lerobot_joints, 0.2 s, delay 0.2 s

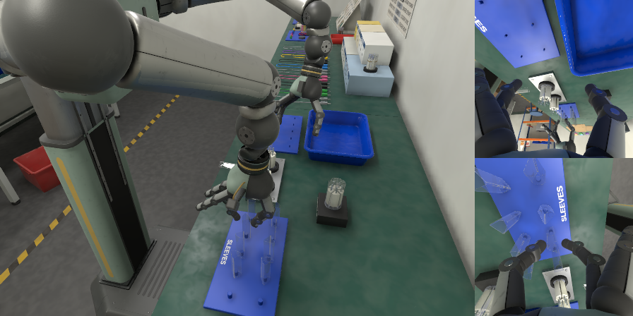R joints 106 40 -123 113 -66 8 -14, 452 -215 73, -10 1 -99, -99 11 10, 24, tips 0 -22 145, 23 103 129, 0 20 147, -23 103 129. L joints 96 42 -107 93 -65 22 -59, 529 165 105, -15 -34 -93, 92 -39 0, 105, tips 0 62 145, 23 -102 129, 0 -61 147, -23 -102 129. Torso joints 730. Base. Camera 560 -671 568, -21 79 -58, 97 24 -3
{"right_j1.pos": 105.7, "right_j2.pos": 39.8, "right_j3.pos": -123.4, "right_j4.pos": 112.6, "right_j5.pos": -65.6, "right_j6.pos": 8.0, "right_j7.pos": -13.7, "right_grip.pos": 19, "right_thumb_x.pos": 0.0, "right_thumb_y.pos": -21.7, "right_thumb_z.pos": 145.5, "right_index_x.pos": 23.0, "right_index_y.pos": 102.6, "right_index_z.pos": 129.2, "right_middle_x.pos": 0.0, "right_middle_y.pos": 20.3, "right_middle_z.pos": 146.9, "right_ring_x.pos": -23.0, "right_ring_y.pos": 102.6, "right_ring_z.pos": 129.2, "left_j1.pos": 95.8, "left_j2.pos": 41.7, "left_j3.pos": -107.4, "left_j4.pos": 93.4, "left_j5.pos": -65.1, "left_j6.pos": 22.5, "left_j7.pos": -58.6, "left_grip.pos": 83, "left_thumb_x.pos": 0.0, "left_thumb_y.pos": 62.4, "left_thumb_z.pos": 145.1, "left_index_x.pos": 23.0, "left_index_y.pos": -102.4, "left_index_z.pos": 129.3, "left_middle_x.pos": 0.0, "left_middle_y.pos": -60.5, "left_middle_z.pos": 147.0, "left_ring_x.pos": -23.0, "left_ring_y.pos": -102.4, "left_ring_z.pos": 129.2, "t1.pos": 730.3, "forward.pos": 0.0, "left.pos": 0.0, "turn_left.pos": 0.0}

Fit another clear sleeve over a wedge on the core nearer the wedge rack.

{"right_j1.pos": 105.7, "right_j2.pos": 39.8, "right_j3.pos": -123.4, "right_j4.pos": 112.6, "right_j5.pos": -65.6, "right_j6.pos": 8.0, "right_j7.pos": -13.8, "right_grip.pos": 0, "right_thumb_x.pos": 0.0, "right_thumb_y.pos": -12.6, "right_thumb_z.pos": 145.5, "right_index_x.pos": 23.0, "right_index_y.pos": 102.6, "right_index_z.pos": 129.4, "right_middle_x.pos": 0.0, "right_middle_y.pos": 11.2, "right_middle_z.pos": 146.9, "right_ring_x.pos": -23.0, "right_ring_y.pos": 102.5, "right_ring_z.pos": 129.4, "left_j1.pos": 95.8, "left_j2.pos": 41.7, "left_j3.pos": -107.4, "left_j4.pos": 93.4, "left_j5.pos": -65.1, "left_j6.pos": 22.5, "left_j7.pos": -58.6, "left_grip.pos": 84, "left_thumb_x.pos": 0.0, "left_thumb_y.pos": 62.8, "left_thumb_z.pos": 145.0, "left_index_x.pos": 23.0, "left_index_y.pos": -102.3, "left_index_z.pos": 129.4, "left_middle_x.pos": 0.0, "left_middle_y.pos": -61.3, "left_middle_z.pos": 146.9, "left_ring_x.pos": -23.0, "left_ring_y.pos": -102.3, "left_ring_z.pos": 129.3, "t1.pos": 730.4, "forward.pos": 0.0, "left.pos": 0.0, "turn_left.pos": 0.0}
